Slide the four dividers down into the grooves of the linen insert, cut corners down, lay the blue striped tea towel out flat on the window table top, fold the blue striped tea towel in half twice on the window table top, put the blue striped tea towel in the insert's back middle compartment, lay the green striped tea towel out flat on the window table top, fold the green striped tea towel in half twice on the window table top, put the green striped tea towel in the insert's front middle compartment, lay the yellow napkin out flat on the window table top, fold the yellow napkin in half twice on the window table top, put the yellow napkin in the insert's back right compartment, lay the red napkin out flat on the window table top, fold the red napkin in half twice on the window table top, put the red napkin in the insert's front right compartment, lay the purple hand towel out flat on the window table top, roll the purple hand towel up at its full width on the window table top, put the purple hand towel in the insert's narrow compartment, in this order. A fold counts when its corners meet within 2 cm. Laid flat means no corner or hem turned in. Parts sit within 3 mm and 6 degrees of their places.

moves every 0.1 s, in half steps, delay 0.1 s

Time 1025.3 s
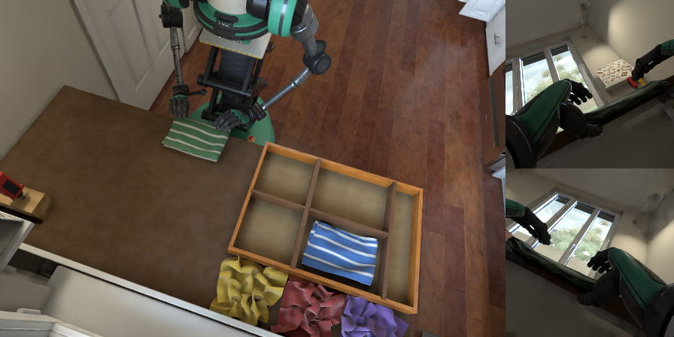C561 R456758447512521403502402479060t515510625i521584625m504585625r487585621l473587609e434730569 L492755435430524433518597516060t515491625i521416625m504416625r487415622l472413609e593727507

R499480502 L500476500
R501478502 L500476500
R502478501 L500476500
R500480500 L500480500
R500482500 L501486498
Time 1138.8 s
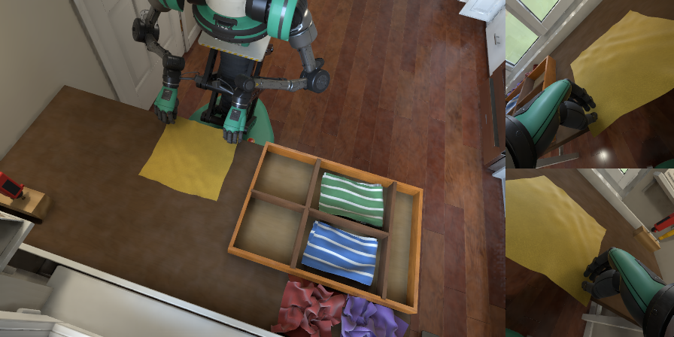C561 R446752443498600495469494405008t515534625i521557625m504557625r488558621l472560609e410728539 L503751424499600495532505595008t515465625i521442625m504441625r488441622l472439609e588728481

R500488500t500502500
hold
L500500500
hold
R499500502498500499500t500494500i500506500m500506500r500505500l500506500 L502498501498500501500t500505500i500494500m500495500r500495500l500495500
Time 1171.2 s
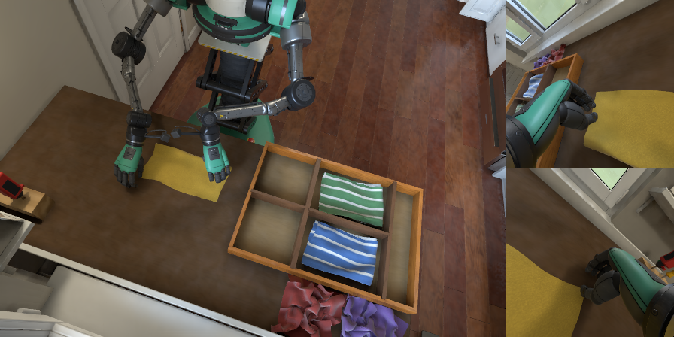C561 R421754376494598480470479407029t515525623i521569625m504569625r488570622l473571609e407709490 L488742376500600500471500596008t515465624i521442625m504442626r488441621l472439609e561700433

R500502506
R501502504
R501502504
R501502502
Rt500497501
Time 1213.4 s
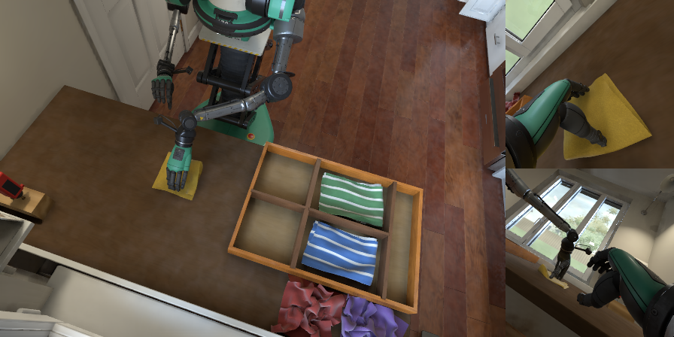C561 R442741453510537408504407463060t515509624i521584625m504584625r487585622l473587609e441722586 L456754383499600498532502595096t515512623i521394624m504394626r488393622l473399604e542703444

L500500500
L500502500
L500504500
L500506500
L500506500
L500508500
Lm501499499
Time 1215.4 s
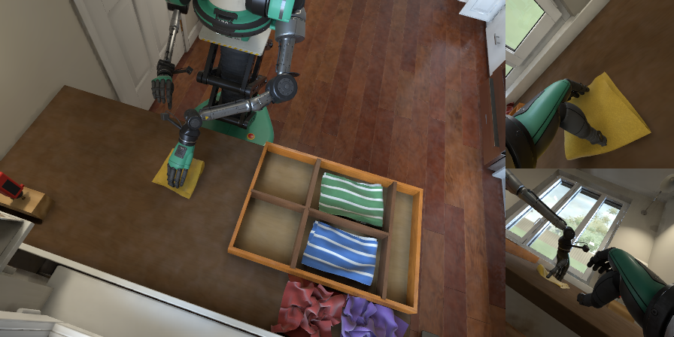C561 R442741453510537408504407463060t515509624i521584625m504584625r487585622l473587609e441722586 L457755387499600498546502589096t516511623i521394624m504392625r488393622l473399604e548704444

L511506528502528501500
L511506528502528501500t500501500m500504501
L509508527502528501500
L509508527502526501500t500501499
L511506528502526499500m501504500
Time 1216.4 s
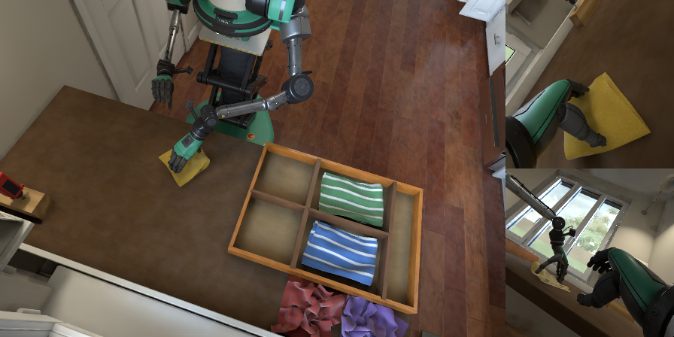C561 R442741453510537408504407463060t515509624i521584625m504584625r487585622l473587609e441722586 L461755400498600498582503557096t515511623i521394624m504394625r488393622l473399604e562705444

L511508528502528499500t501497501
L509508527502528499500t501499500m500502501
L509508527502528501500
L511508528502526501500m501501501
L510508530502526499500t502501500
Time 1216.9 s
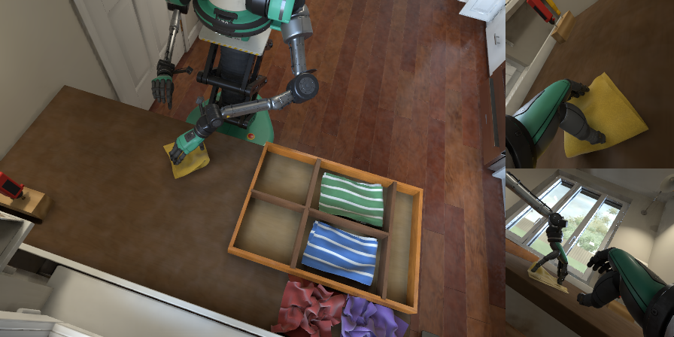C561 R442741453510537408504407463060t515509624i521584625m504584625r487585622l473587609e441722586 L463755407498600499593502536096t515507623i521394624m504394625r488393622l473398604e566703444

L510506530502528499500
L510506530502528499500
L509506527500528500500
L509506527500528500500
L509506527502528499500
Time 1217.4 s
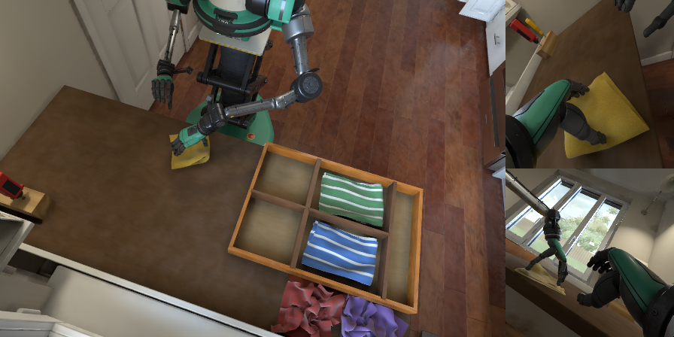C561 R442741453510537408504407463060t515509624i521584625m504584625r487585622l473587609e441722586 L466755414498600499599502513096t516508623i521394624m504393626r488393622l473398604e570703444

L511506528502528499500
L511506528502528499500
L511506528502526499500m500502500
L509506527502526499500
L509506527502528499500
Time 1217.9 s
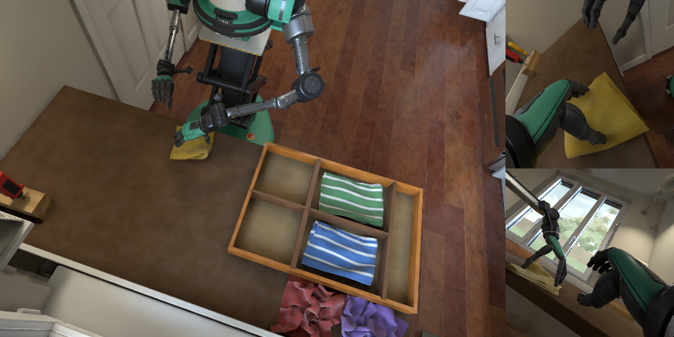C561 R442741453510537408504407463060t515509624i521584625m504584625r487585622l473587609e441722586 L468755421498600500599502489096t516508623i521394624m504394626r488393622l472398603e571702445

L508506529501528498500
L509506527500526500500m501501500
L508506523502522501500
L507506519502518499500
L504506514502512499500m501500501
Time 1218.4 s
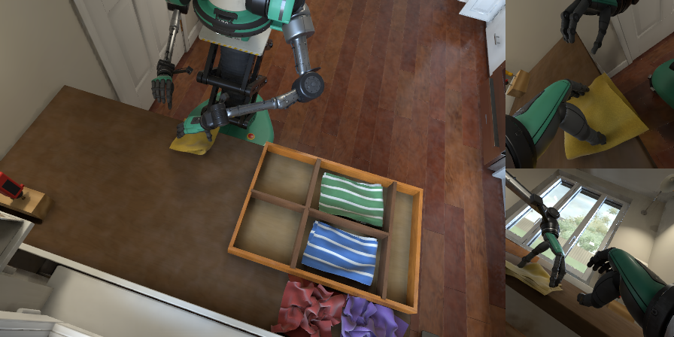C561 R442741453510537408504407463060t515509624i521584625m504584625r487585622l473587609e441722586 L470755427498600501594502465096t515509623i521394624m504395625r488393622l472398603e571703445

L504506509501508498500
hold
hold
Lt501499500
hold
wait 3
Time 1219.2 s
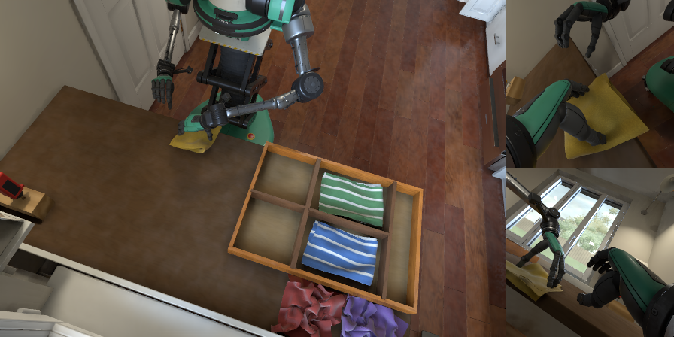C561 R442741453510537408504407463060t515509624i521584625m504584625r487585622l473587609e441722586 L470755429498600501592502461096t516509623i521394624m504394625r488393622l472397603e570703445

Lt501499500m500501500
Lt501498501
hold
hold
hold
Lt501499500
hold
Lm501501501
hold
Lt500499500
Lm501501500
hold
hold
hold
hold
hold
hold
hold
hold
Lm501501501
hold
hold
Lm501502501
hold
hold
Lt501499500
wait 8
Lm501501500
hold
Lt500499500
L500498500500500500500
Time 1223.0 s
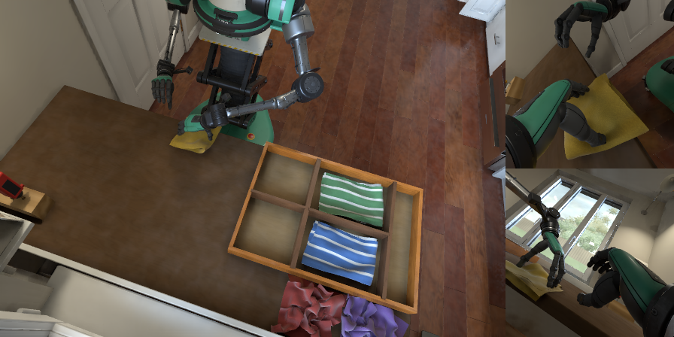C561 R442741453510537408504407463060t515509624i521584625m504584625r487585622l473587609e441722586 L470755429498600501592502461096t516509622i521394624m504393625r488393622l472397603e570703445

L500490500
L501482502501500498500t500500501
L501474502t499503501
L501470502t499504500m499499500
L499478502
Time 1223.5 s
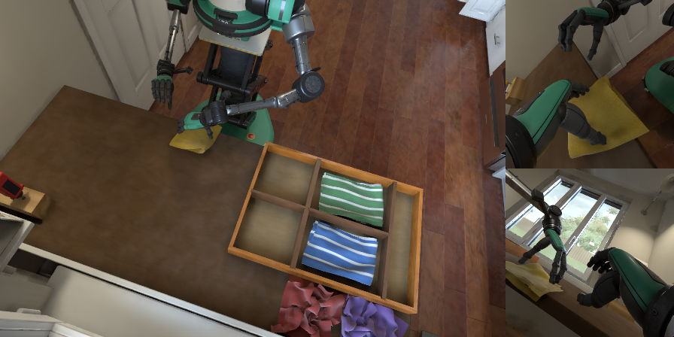C561 R442741453510537408504407463060t515509624i521584625m504584625r487585622l473587609e441722586 L471751429499600501592502461096t515511623i521394624m505395625r488393622l472397603e571702444

hold
hold
R502500501 L502498501501496504500t500493502i500502501m500502500r500502500l500502501
R504500501 L506496502502492509500t500487502i500507501m500508500r500508500l500506503
R506500502 L510494501501488513500t500484501i500511501m500512500r500511500l500510505
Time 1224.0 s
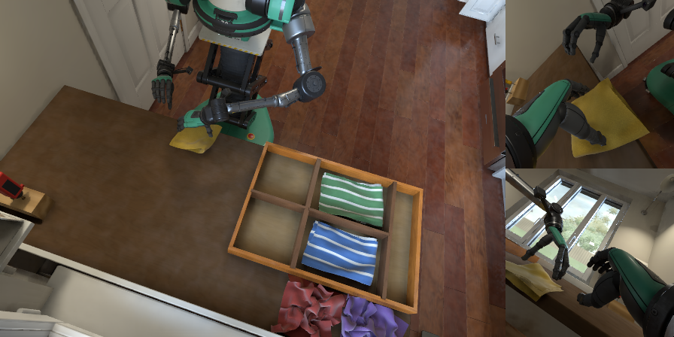C561 R442741453510537408504407463060t515509624i521584625m504584625r487585622l473587609e441722586 L471749429497600501593504463096t515508624i521396625m504395625r488395622l473399604e572701444

R506500500 L512492501500484515500t500488500i500513500m500512500r500511500l500511504
R508500500 L514492502501478519500t500491500i500511500m500512500r500511500l500505502
R508502502 L516490502502476521500i500505500m500510500r500511500l500504501
R510502503 L516490502502476523500t500497500i500505500m500505500r500504500l500503500
R508502502498500499500 L516490502500476523500t500497500i500501500m500499500r500503500
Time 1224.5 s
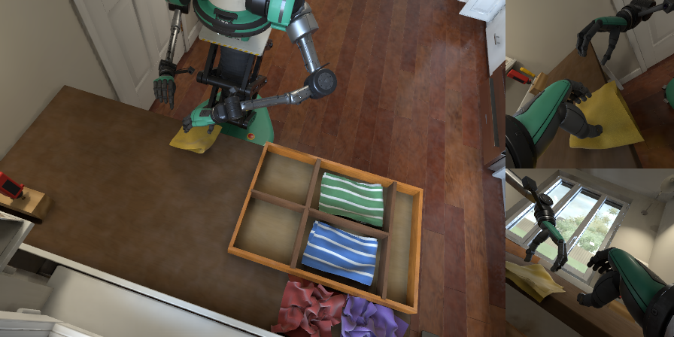C561 R444741454510537408504407463060t515509624i521584625m504584625r487585622l473587609e442722586 L473746429481598500596519480063t515491625i521412625m504414625r488413622l473412609e583703449

R508500500 L515492504500474523500t501490499i500505500m500500499
R508500500 L515492504502474523500t500500499i500501500m500501500
R508500500 L515492504502476523500t500503500i500501500m500502500
R508502502 L516490502500476523500
R510502503 L515490504500474523500m500501500
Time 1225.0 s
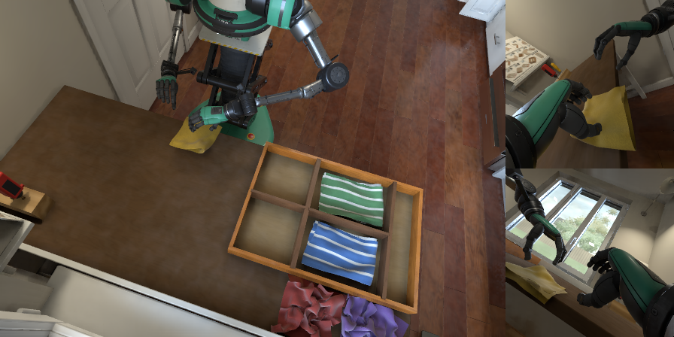C561 R446742454510536407504407464060t515509624i521584625m504584625r487585622l473587609e444723586 L477744430461592494592539501059t515489624i521416625m504415625r488415622l473413609e595703458

R510502503 L515492506502474523500t500501500
R510500501498498499500 L512492508500476523500
R510502501 L512494510500478523500
R512502501 L513498514495478524500
R515504500500498500500 L513500518493478523500
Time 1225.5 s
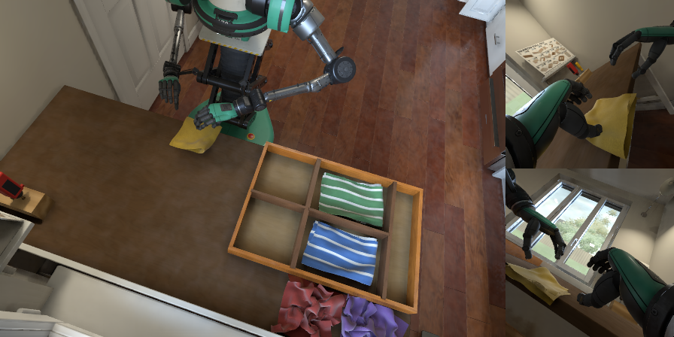C561 R449742454511535407504406465060t515509624i521584625m504584625r487585622l473587609e445723586 L480741431446582484580557520060t515491624i521416625m504416625r488415622l473413609e604704469

R518504501498496499500 L514506523489478524500
R520504502498496499500 L516510525487478523500
R520504502498496499500 L516512525487480523500
R520504502 L516510525487480523500
R521504500498496499500 L514512525485480523500
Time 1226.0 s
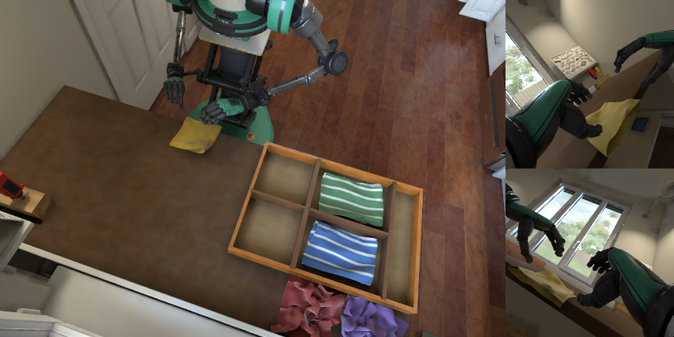C561 R454743454514534407505406466060t515509624i521584625m504584625r487585622l473587609e446723586 L484742437433565464559576527060t515491624i521416625m504416625r488415622l473413609e604718499

R523506500498496499500 L511512526485478523500
R521506500498496499500 L509510526487478523500
R521506500498496499500 L510512524487480523500
R521510500498496499500 L510516524487482523500
R521516498498496499500 L508524523487482523500
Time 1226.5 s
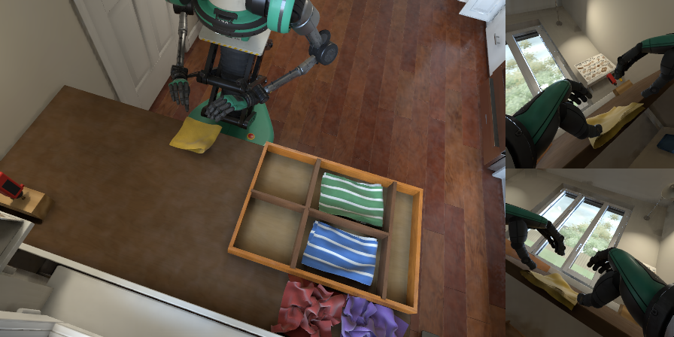C561 R460745454517532407506405468060t515509624i521584625m504584625r487585622l473587609e447724585 L487744442430547446539588526060t515491624i521416625m504416625r488415622l473413609e599722516

R519530497494496498500 L501536517485486523500
R516534496494498498500 L495544511486494519500
R509522496496500499500 L495532505491498510500
hold
hold
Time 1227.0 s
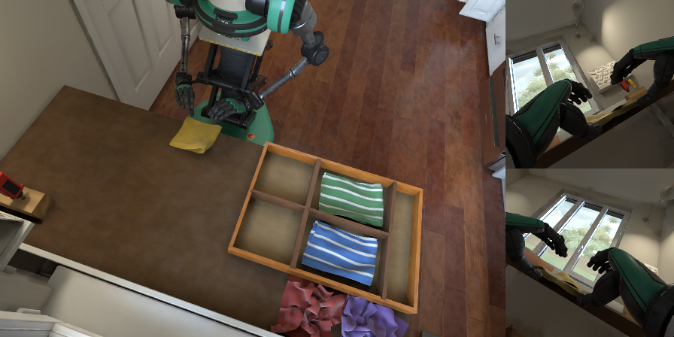C561 R464751453519529406505404472060t515509624i521584625m504584625r487585622l473587609e450726581 L487752445429530436523595519060t515491624i521416625m504416625r488415622l473413609e592726520

hold
R500504500500498500500e484502498 L498502499
R501508496498498499500e479504492 L499506498499502502500
R502512494e480508488 L497510497
R502516494498498499500e485510485 L497512497497502503500
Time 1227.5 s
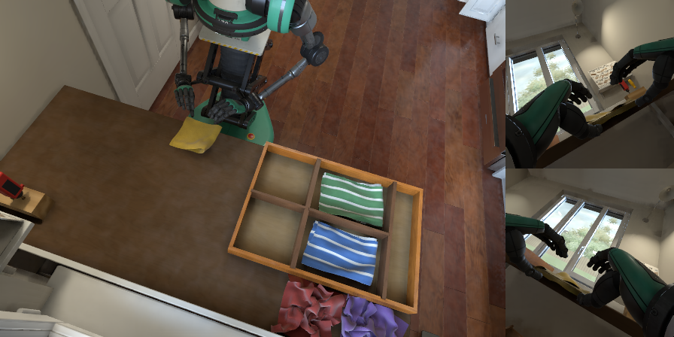C561 R464752453520528406505404473060t515509624i521584625m504584625r487585622l473587609e447727580 L486752445428529437522596519060t515491624i521416625m504416625r488415622l473413609e591727519

R502520492496496501500e488512482 L496516499497502503500
R502520492496496501500 L497516497496504505500
R501520490496496499500 L495516495
R501520488496498499500 L493516494497502503500
R501512484498498499500 L491510489
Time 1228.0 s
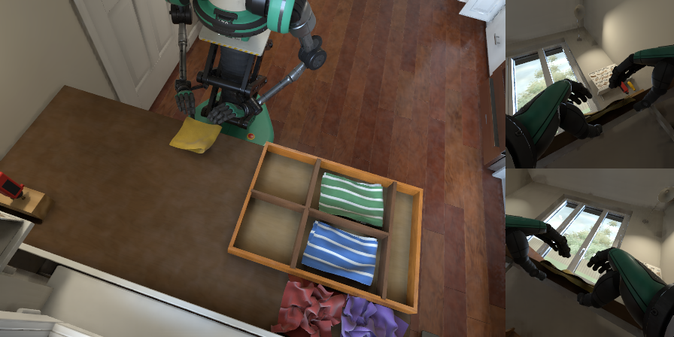C561 R464756451523524406506403476060t515509624i521584625m504584625r487585622l473587609e445730576 L485756444426525438520597516060t515491624i521416625m504416625r488415622l473413609e589729516

R500506479 L490504483
R496500478 L491500479
R496498478 L491500479
R497492482 L493494481
R498488485 L494488486
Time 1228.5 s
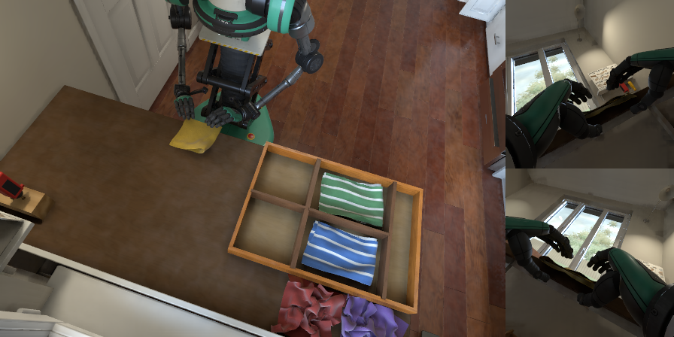C561 R464758446523524406506403477060t515509624i521584625m504584625r487585622l473587609e444732570 L483757440426524438519597515060t515491624i521416625m504416625r488415622l473413609e586731512

R498480491 L496480493
R499478496 L499478498
R500476500 L499476502
R499474502t500501500 L499474502
R499474502 L499476502
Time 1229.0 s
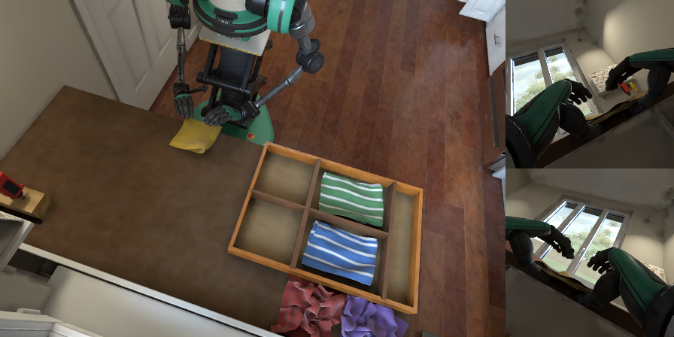C561 R464752444523524406506403476060t515509624i521584625m504584625r487585622l473587609e443732570 L482752438426525438519597515060t515491624i521416625m504416625r488415622l473413609e587731512

R500476500 L502478501
R501480498 L502480499
R499484498 L501484496
R497490495 L499490496
R497494495 L497496495
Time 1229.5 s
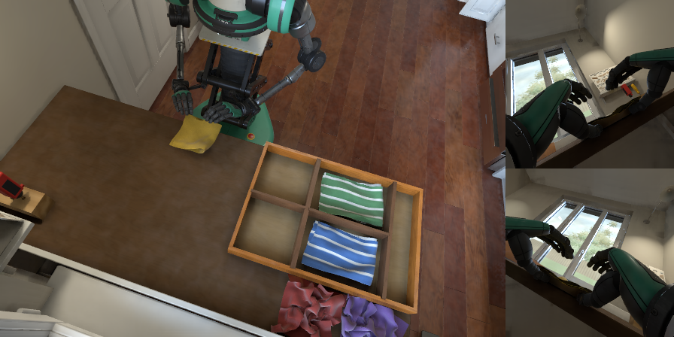C561 R463747444523524406506403476060t515509624i521584625m504584625r487585622l473587609e442731572 L482747438426525438519597515060t515491624i521416625m504416625r488415622l473413609e588730513

hold
hold
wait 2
R501504498t500505500i500495500m500495500r500495500l500494500 L500504500t500495500i500505500m500505500r500505500l500506500
R501508498 L500508500
R500510500t500505500i500495500m500495500r500495500l500495500 L500508500t500495500i500505500m500505500r500505500l500505500
